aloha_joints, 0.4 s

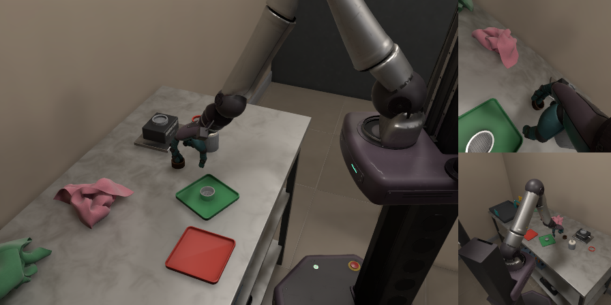R joints 18 42 11 113 54 -19 -44, 548 -92 64, 0 0 -100, 90 -43 0, 56, tips 15 11 124, 23 82 125, 7 82 126, -10 41 65, -21 40 59. Torso joints 729. Base. Camera 483 784 766, -4 -79 -61, -100 4 2
[0.312, 0.730, 0.191, 1.975, 0.936, -0.330, -0.767, 0.58, 0.015, 0.011, 0.124, 0.023, 0.082, 0.125, 0.007, 0.082, 0.126, -0.010, 0.041, 0.065, -0.021, 0.040, 0.059, 0.729, 0.000, 0.000, 0.000]

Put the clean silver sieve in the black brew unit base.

[0.213, 0.668, 0.285, 2.166, 0.937, -0.496, -0.635, 0.58, 0.015, 0.011, 0.124, 0.023, 0.082, 0.125, 0.007, 0.082, 0.126, -0.010, 0.040, 0.066, -0.021, 0.039, 0.060, 0.729, 0.000, 0.000, 0.000]
